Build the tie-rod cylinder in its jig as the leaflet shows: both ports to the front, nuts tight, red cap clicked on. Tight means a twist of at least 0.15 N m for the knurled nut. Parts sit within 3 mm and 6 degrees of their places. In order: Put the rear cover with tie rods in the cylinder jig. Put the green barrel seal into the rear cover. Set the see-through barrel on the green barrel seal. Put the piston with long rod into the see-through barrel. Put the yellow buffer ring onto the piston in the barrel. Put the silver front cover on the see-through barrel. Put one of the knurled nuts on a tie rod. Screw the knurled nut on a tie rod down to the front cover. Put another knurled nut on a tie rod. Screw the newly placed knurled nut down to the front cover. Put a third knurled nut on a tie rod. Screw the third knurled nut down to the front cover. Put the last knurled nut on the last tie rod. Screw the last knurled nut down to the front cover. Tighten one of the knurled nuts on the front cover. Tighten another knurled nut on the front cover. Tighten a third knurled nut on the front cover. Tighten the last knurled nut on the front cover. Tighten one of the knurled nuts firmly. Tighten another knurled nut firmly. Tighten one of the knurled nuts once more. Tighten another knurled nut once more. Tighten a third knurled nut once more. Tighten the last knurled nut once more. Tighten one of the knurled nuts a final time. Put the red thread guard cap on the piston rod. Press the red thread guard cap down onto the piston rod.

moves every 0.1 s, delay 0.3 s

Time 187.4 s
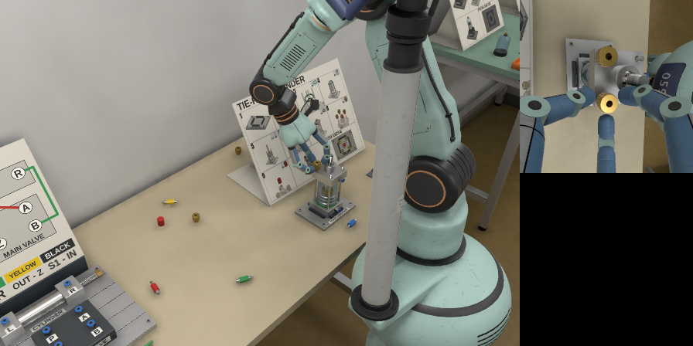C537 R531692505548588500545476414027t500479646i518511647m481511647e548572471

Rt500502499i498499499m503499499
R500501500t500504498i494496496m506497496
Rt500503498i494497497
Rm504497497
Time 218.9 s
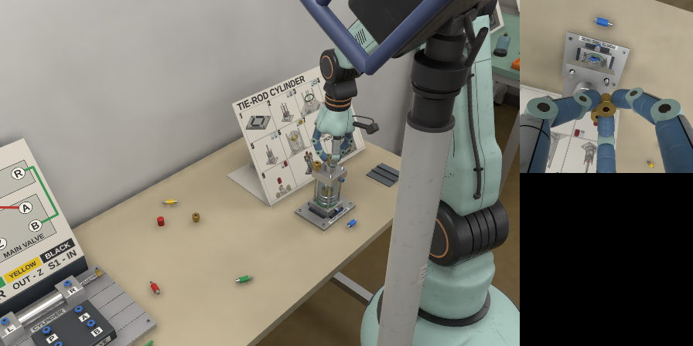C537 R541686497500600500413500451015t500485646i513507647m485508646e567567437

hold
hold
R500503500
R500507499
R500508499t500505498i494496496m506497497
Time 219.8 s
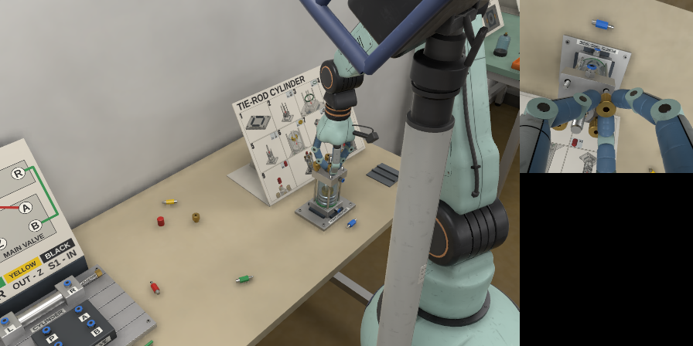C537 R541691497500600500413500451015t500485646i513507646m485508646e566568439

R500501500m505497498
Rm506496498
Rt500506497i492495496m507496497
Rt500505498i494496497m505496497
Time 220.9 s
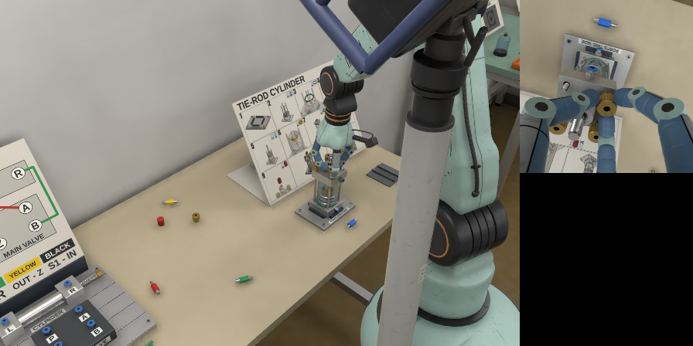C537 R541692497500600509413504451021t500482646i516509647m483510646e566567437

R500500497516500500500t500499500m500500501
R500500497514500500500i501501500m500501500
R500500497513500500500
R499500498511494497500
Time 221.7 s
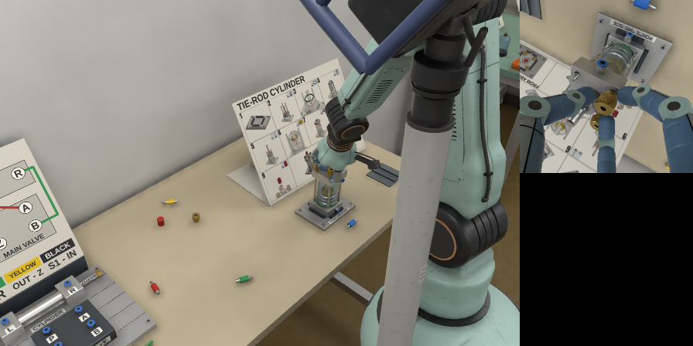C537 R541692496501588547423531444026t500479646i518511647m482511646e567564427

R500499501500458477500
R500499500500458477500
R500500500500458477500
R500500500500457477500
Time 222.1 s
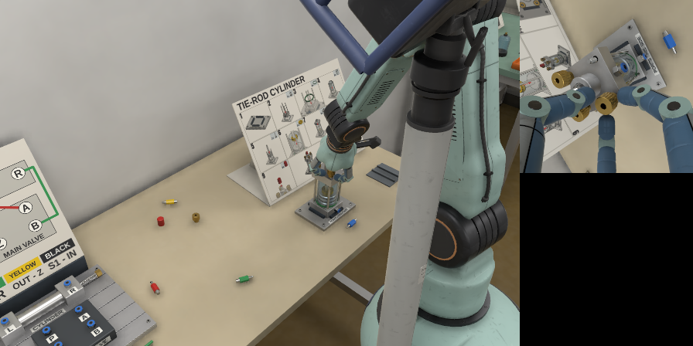C537 R541692496501588548485547413026t500479646i518511647m482511646e567564427

R500500500499457477500
R500500500499458477500
R500500500500457477500
R500500500500457477500
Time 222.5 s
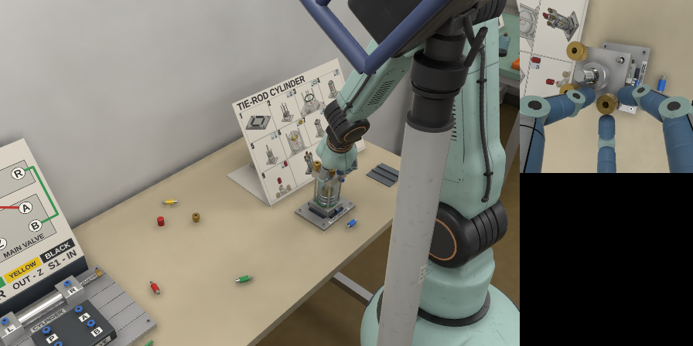C537 R541692496501588548555539426026t500479646i518511647m482511646e567564427

R501500500500457477500
R500500501500463480500t500505500i495497500m503498500
R500502501500480489500
R500503501t500505500m503498500
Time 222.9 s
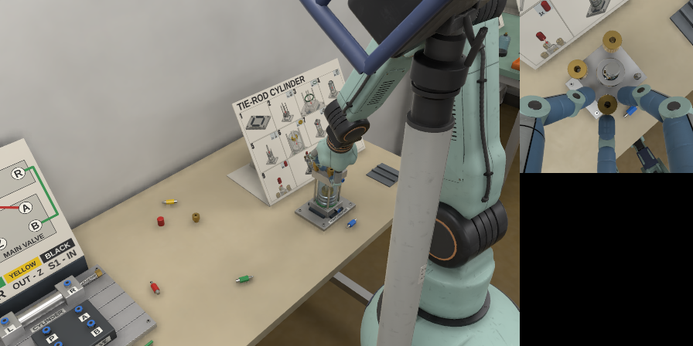C537 R541692496501588548597512477026t500479646i518511647m482511646e567564427

Rt500503500i499500499m504498500
Rt500502499i496498498m502499499
Rt500504497i492496496m505497497
hold
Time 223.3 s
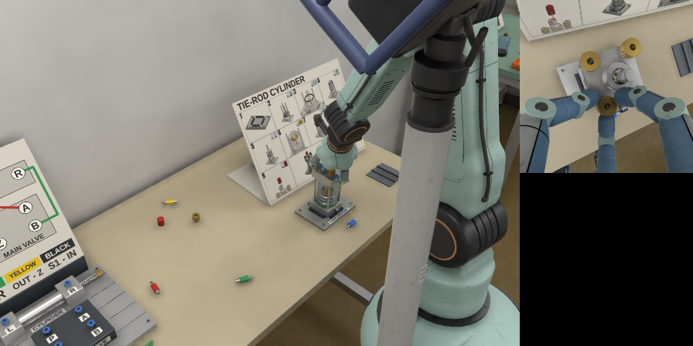C537 R541693496501588548600502495019t500483647i516509647m485509647e567564428

R500501501500508504500t500503498i493497497m504497498
R499500500500525514500i493497497
R499500500500540522500
R500500501500546525500
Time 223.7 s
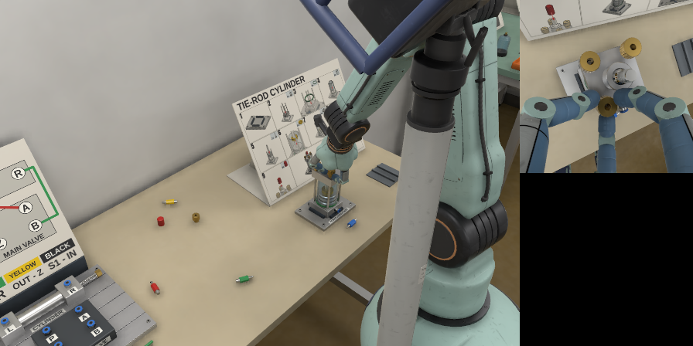C537 R541693496501588548599507486017t500484646i515508646m486509646e567564428

R500500501500547525500t500504499
R499500500501548526500
R499500500501546525500i495498498m503495498
R500500501500546525500
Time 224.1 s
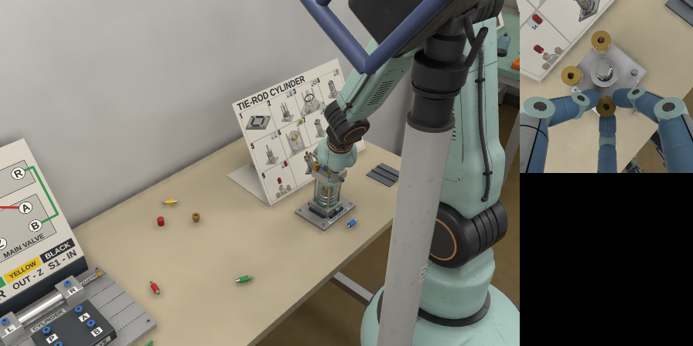C537 R541693496501588547567535434017t500483646i514507646m486510646e567564428

R501501501500547526500
R500501500501546525500
R500501500500547525500
R500501500500546525500
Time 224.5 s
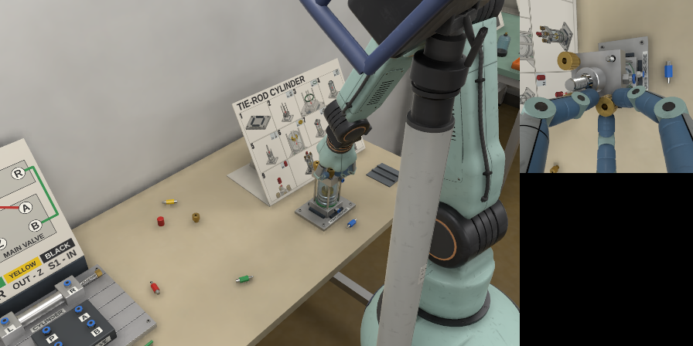C537 R541693497500588548494548412017t500483647i515507645m486508645e567564428

R500501500500547526500i495501500
R499501501500547526500
R499500501500547526500t500505498i495504500
R499500501500547525500
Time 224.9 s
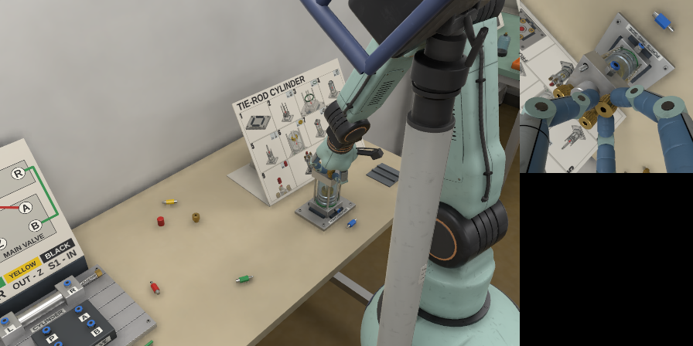C537 R541693496501588548425532442016t500484646i514504645m485508646e567564428

R499501502500546525500m506495497
R499501502501547525500
R499500502501547525500
R499500502501546525500t500502499i493502499m505494497
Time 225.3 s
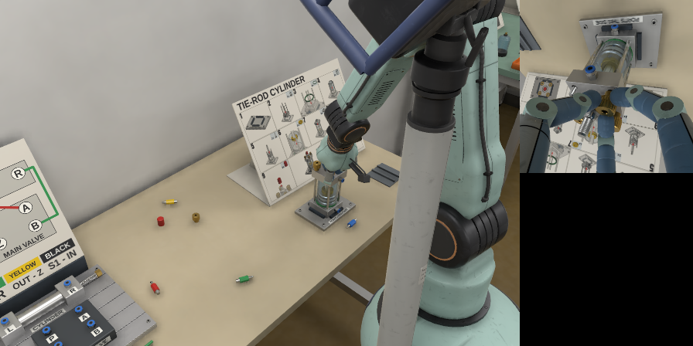C537 R541693496501588547400497507016t500485646i514505645m484509647e567564428

R500501501500546526500i495500499m502491497
R501502501500546526500t500504498i497499499m499491498
R500502501500547526500
R499502501500546525500i496497498
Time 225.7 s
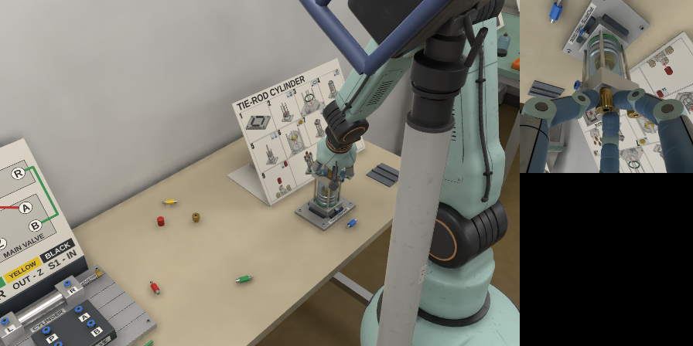C537 R541693496501588548444461573016t500484646i512510647m486510646e567564428

R499501502500546525500
R499500502501547526500i495495497m505498498
R500500502501547526500
R500500501500546526500i493495496m504501499
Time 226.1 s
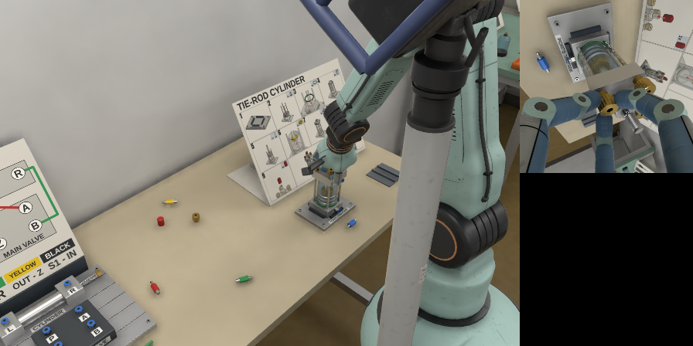C537 R541693496501588547510453588016t500485645i514510647m485505645e567564428

R500499501500539521500t500502500i496498498m502500500
R500498500501522512500t500499500i500501500m499500500
R500497499501499500500t500498500i501504501m498500500
R500498499500474486500t500497499i502504500m497500499
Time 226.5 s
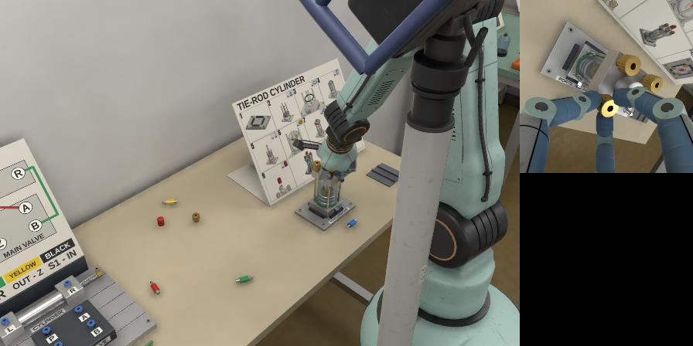C537 R541693496501588547575468558015t500485645i515506647m486507645e567564428

R500499499500458477500i502503500
R500500500500452474500t500499500i504502500m499501500
R500501500500452474500t500498501i502501500m499502501
R500501500499452474500m499503502
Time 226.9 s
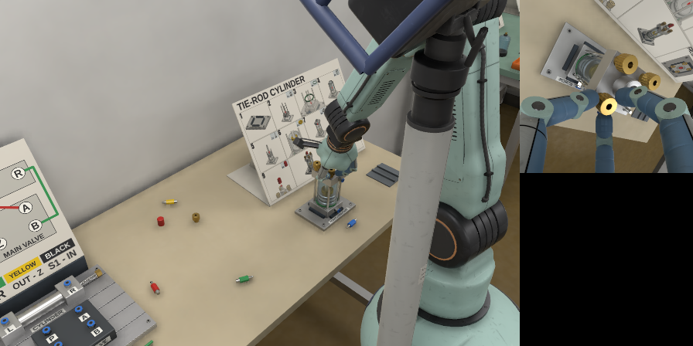C537 R541692496500588548549458576021t500482645i517510647m483507645e567564427

R500500500499452474500t500498501
R500500500500452473500t500498501
R500500500500452473500m500501500
R500500500500451474500
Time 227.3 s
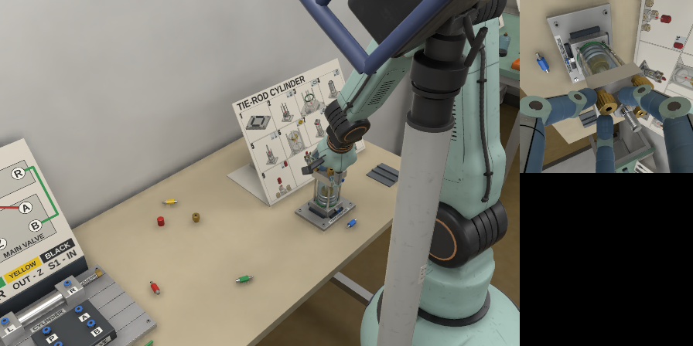C537 R541692496500588547470455584025t500480646i519511647m482509646e567564427

R500500500500452474500
R500500500500452474500
R500501501499452474500
R500500501500452474500
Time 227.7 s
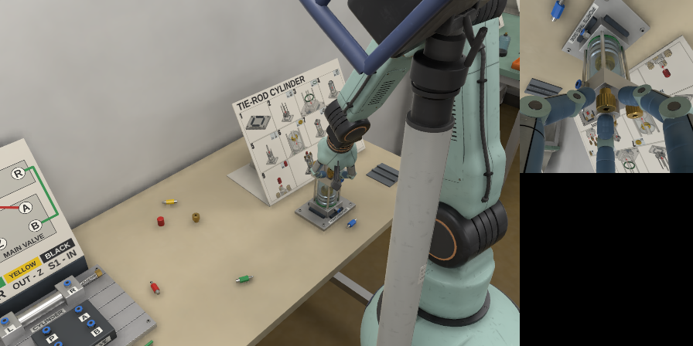C537 R541692496500588548409480537026t500479646i519511647m482509646e567564427

R500500500500451473500
R500500499500452473500
R500500500500452474500
R500500500500452474500
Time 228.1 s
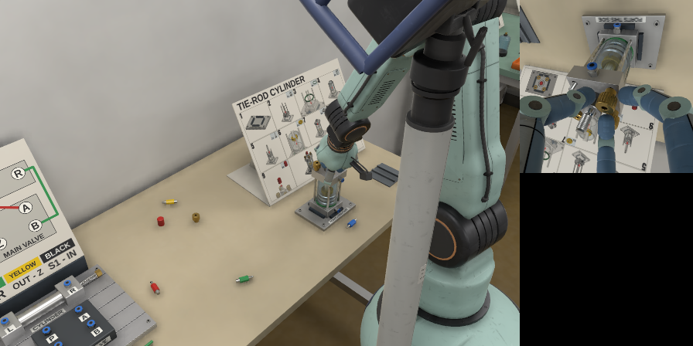C537 R541692496500588548408519466026t500479646i519511647m482510646e567564427

R500500500500453474500
R500500500500452473500
R500500500500451473500
R500500500500452474500
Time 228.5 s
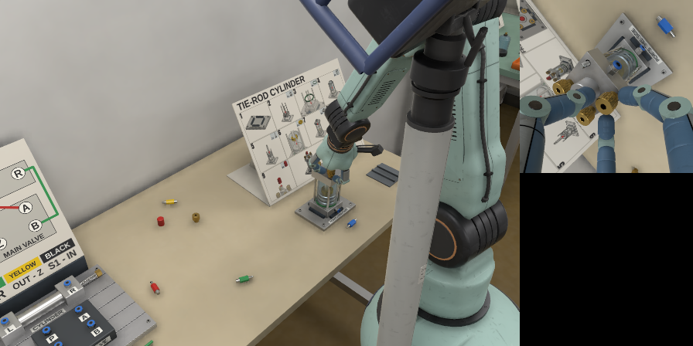C537 R541692496500588548465545418026t500479646i519511647m482510646e567564427

R500500500499451474500
R500500500499451474500
R500500500500452474500
R500500500500452474500
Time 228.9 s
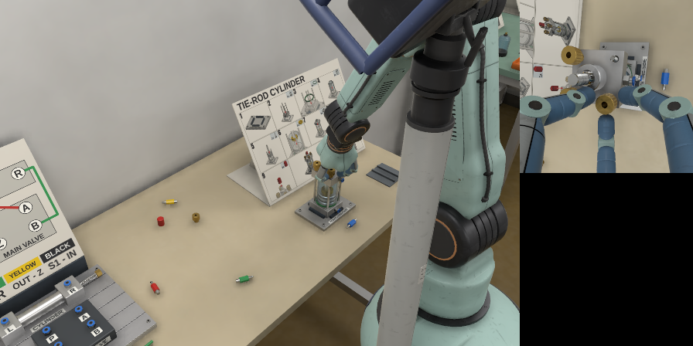C537 R541692496500588548546542422026t500479646i519511647m482510646e567564427

R500500500500451473500
R500499500500452474500
R500500500500460478500t500505500i495497499m503498500
R500502501500477488500
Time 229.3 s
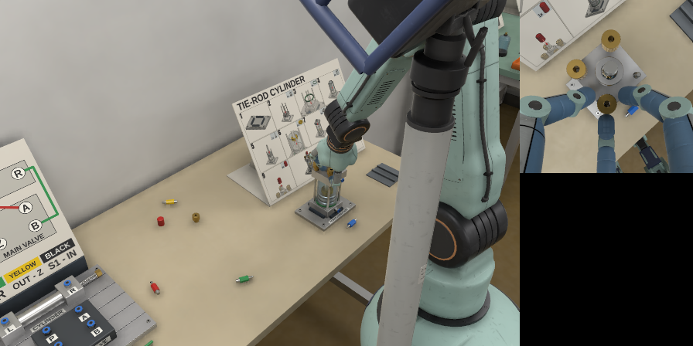C537 R541692496501588548597512477026t500479646i519511647m482510646e567564427

R500504502t500505500i495497499m504498500
Rt500501500i500499500m502499500
Rt500503498i496497498m503498498
Rt500504497i494496497m505497497
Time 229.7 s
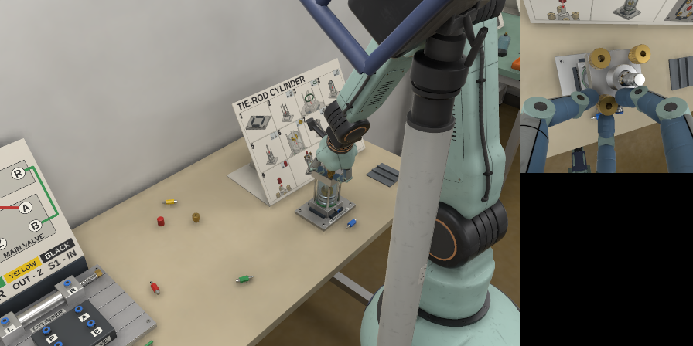C537 R541693496500588548599491515019t500483647i515509646m484509646e567564428

Rt500504498
R500500500500508504500
R500500500500526514500
R499500500500542523500t500503499i495498498m503499499
R499500500500548526500i494499498m503497499
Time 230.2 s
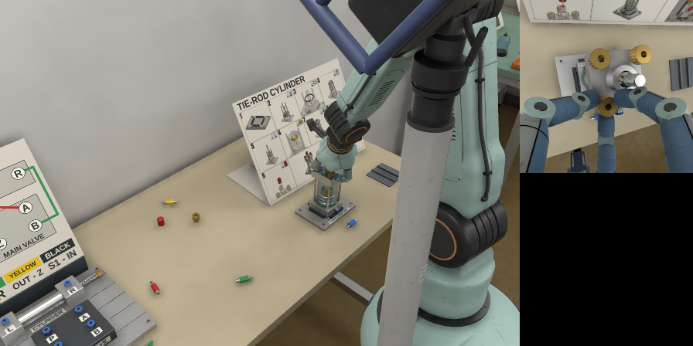C537 R541693496500588548599492513017t500484646i515509646m485508645e567564428

R499500500500548526500t500504499i493499498
R500500500500548526500m502495499
R500499500501548526500t500504498i494499498
R500499500501548526500
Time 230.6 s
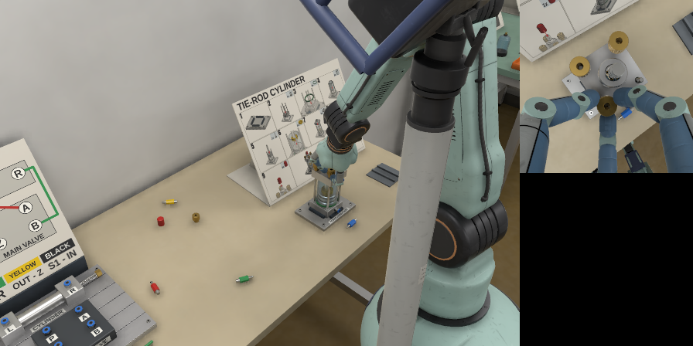C537 R541693496501588547586524455017t500484646i515508646m487510645e567564428

R500500500500549526500
R501501500500548526500
R500501500500548526500
R500501500500548526500
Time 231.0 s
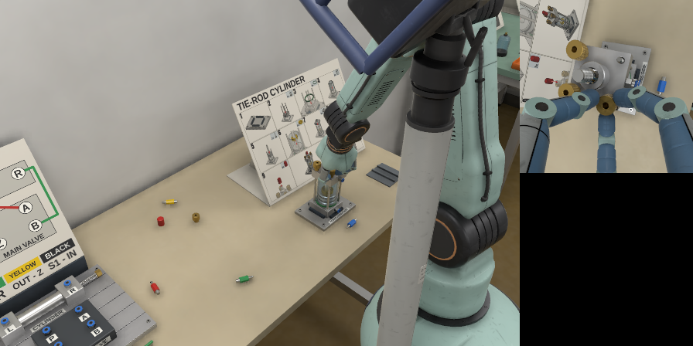C537 R541693496501588548510547412017t500483646i515507646m486507646e567564428

R500501500500548526500i496500499
R500501500500548526500
R499501501500548526500
R499501501501549527500t500505498i497501500m504496497
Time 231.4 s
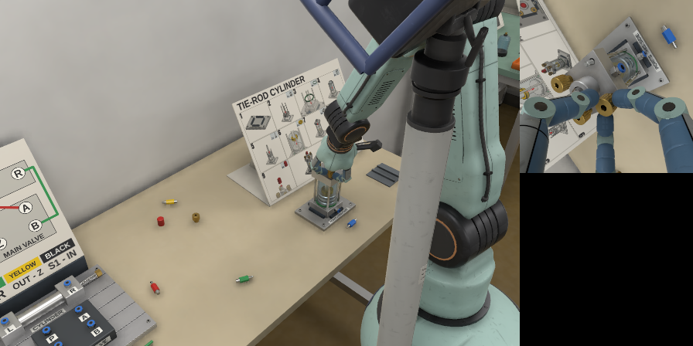C537 R541693496501588548442539428016t500483646i514507645m485507646e567564428

R499500501501548526500
R499500501500548526500
R499500501500548527500
R500500501500548526500
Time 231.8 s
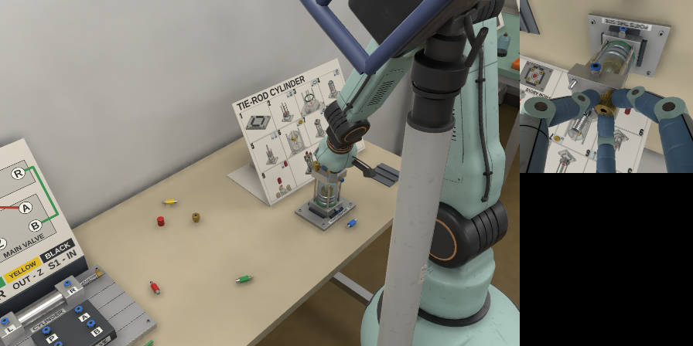C537 R541693496501588548401507489017t500484646i514507645m484509647e567564428

R500500501500548526500
R500502501500549527500m501492497
R500502501500548527500
R500501501500548526500
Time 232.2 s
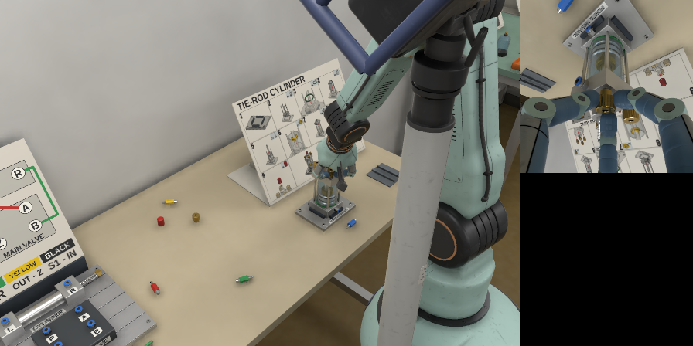C537 R541693496501588548423470556016t500484646i513509646m487510646e567564428

R499501501500548526500
R499501501500549527500t500503499i495498497m504496498
R499500501501548526500i494497497m504499499
R500500502501548526500
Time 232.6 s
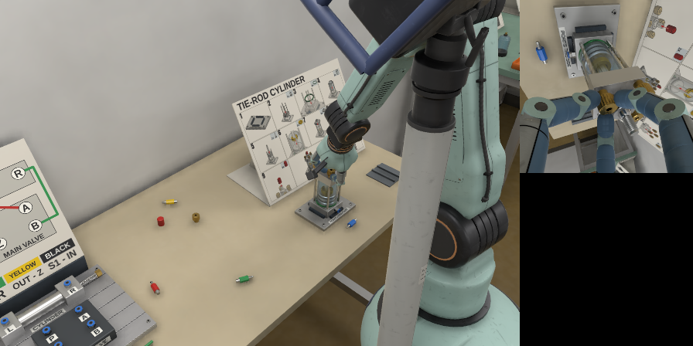C537 R541693496501588547495453588017t500485645i515509647m485506645e567564428

R500500501500540522500t500501500i496498498m502500500
R500498500500522512500i499500500m500499500
R500497500500500500500t500498500i501502500m498500500
R500498500500475487500t500498500i502503500m497501500
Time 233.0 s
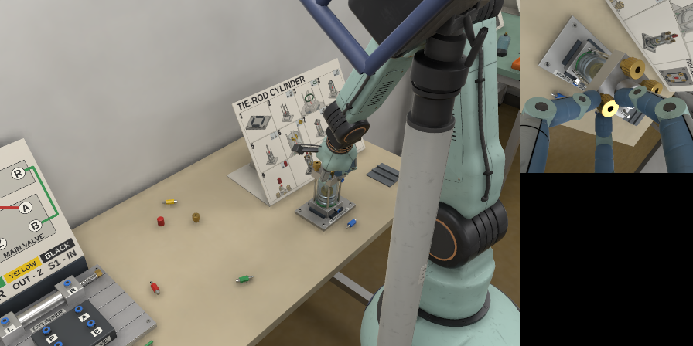C537 R541693496500588548569465564016t500485645i516508647m485505644e567564428

R500500500500458477500
R500500500500452474500
R500500500500451474500t500499500i501501500m501500500
R501500500500452474500
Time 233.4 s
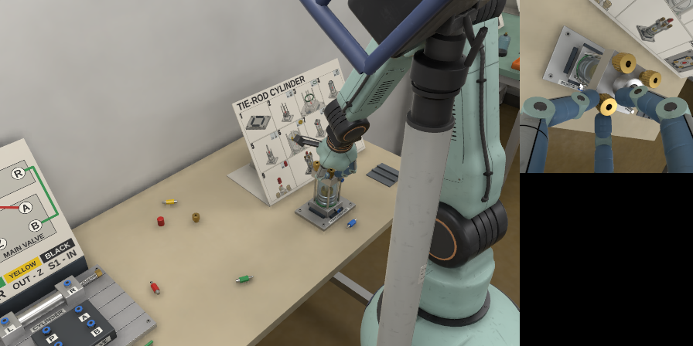C537 R541692496500588548557461572021t500483646i517510647m483506645e567564428

R500500500500452474500
R500500500500451473500t500499500
R500500500500452474500
R500500500500452474500m500501500
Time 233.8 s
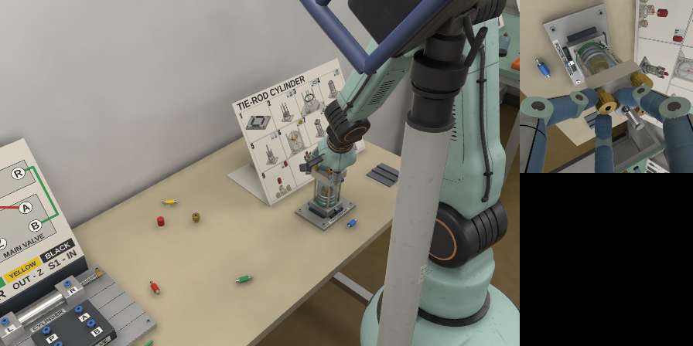C537 R541692496500588548478453586022t500482646i518511647m483506645e567564427

R500500500500452474500t500499500m499503501
R500500500500452473500t500498500
R500501500500452473500m498504502
R500501500499451473500
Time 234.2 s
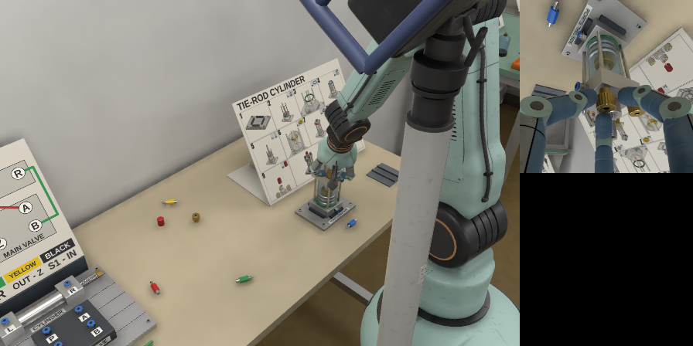C537 R541692496500588548413476544023t500481646i518511647m483506645e567564427

R500500500499452474500t500499501i500499500
R500500500500452474500
R500500500500452474500
R500500500500451474500
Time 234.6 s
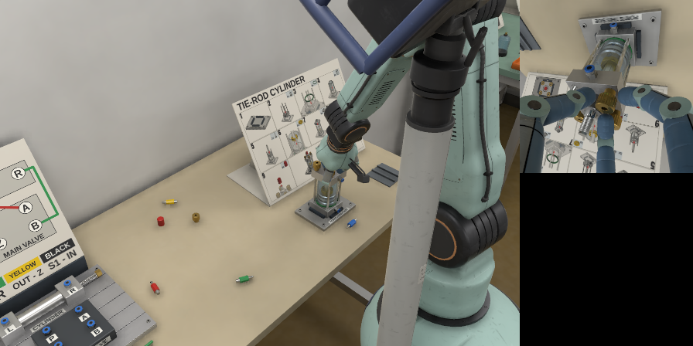C537 R541692496500588547405515473026t500479646i518511647m482510647e567564427

R500499500500452474500
R500500500500452473500
R500500500500451473500
R500500500500452474500
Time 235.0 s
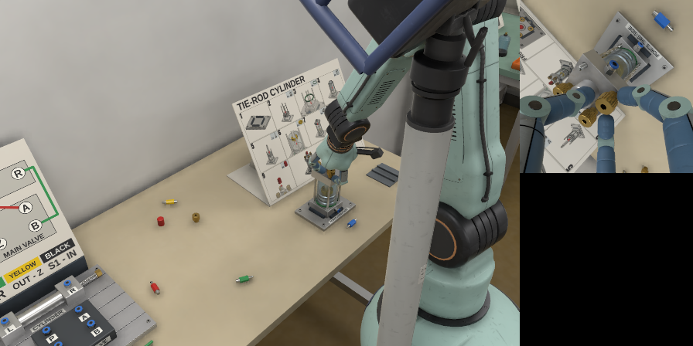C537 R541692496500588547457543420026t500478647i518510647m482510647e567564427

R500500500500451474500
R500500500500451474500
R500499500500452474500
R500499500500452474500
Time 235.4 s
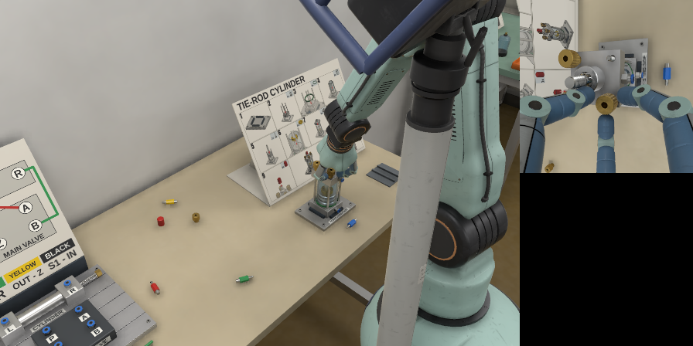C537 R541692496501588548538544419026t500478647i518510647m482510647e567564428

R500500500500451473500
R500500500500451473500
R500501500500460478500t500506500i495498500m505498500
R500502501500478488500
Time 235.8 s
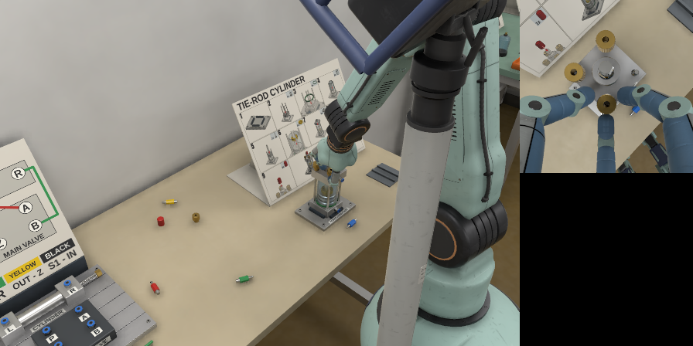C537 R541692496500588548594516470026t500478647i518510647m482510647e567564427

R500503502t500506500i495497500m505498500
Rt500502498i497498498m503498498
Rt500504497i495496496m506497496
Ri495496497
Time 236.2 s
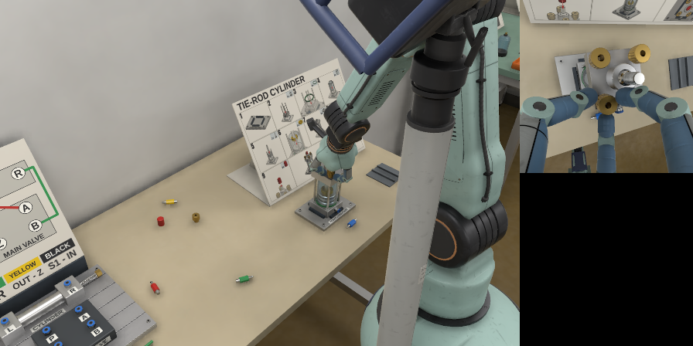C537 R541693496501588548598490516018t500483647i515509647m485509647e567564428

Rt500503499m504497498
R500500500500507504500i495497498
R500500500500526515500
R500500500500542523500
